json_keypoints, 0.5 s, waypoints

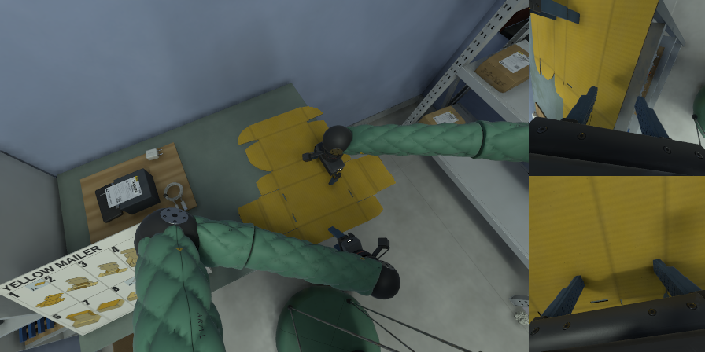R 655 -216 815, 0 1 -100, 100 0 0, 109. L 415 -111 843, 64 0 -77, -77 0 -64, 60. Base. Camera 393 127 1655, 37 -14 -92, -43 -90 -3
{"right": {"points": [655.2, -216.8, 934.9, 590.6, -215.9, 814.9, 719.9, -216.2, 815.0]}, "left": {"points": [337.7, -110.5, 935.4, 383.9, -110.8, 817.7, 445.3, -110.9, 868.9]}, "base": [0.0, 0.0, 0.000]}

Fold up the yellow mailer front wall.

{"right": {"points": [653.5, -218.3, 929.4, 589.4, -217.7, 809.0, 718.9, -217.8, 809.7]}, "left": {"points": [343.7, -125.7, 911.1, 398.0, -127.2, 799.9, 444.4, -128.6, 839.1]}}
